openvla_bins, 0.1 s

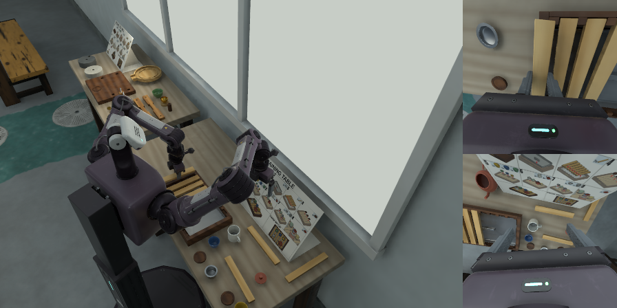R 116 139 1490, 1 73 69, 75 45 -49, 110. L -286 107 1856, -7 64 77, 48 70 -53, 29. Base. Camera 1440, -1 -73 -69

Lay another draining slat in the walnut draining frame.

128 128 128 128 128 128 255 140 140 115 130 127 127 0 128 128 128
